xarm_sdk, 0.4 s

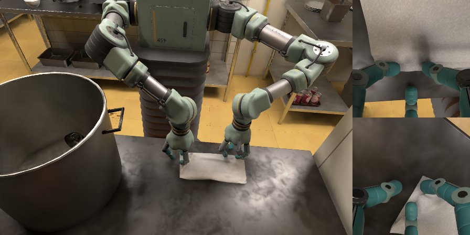R 473 69 15, 0 1 -100, -2 100 1, 29, tips 0 -23 146, 20 11 146, -19 11 146. L 431 269 16, 0 0 -100, 43 -90 0, 35, tips 0 25 147, 22 -13 146, -22 -13 147. Camera 960 82 693, -72 -4 -70, -9 100 3
right.set_servo_cartesian([473.2, 69.1, 15.2, 179.7, 0.0, -178.6])
right.set_gripper_position(174)
right.move_thumb(0.0, -22.8, 146.3)
right.move_index(19.8, 11.0, 146.5)
right.move_middle(-19.3, 11.2, 146.3)
left.set_servo_cartesian([430.7, 269.5, 15.5, 179.8, -0.2, 25.4])
left.set_gripper_position(209)
left.move_thumb(0.0, 25.3, 146.8)
left.move_index(21.8, -13.0, 146.4)
left.move_middle(-22.3, -12.8, 146.5)

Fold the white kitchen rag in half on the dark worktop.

right.set_servo_cartesian([473.3, 68.6, 12.5, 179.9, -0.2, -178.6])
right.set_gripper_position(183)
right.move_thumb(0.0, -22.9, 146.3)
right.move_index(19.3, 12.0, 146.6)
right.move_middle(-20.4, 12.1, 147.1)
left.set_servo_cartesian([428.0, 269.5, 16.5, 179.8, 0.0, 27.8])
left.set_gripper_position(214)
left.move_thumb(0.0, 26.2, 146.3)
left.move_index(22.8, -13.4, 147.1)
left.move_middle(-22.2, -12.8, 147.0)
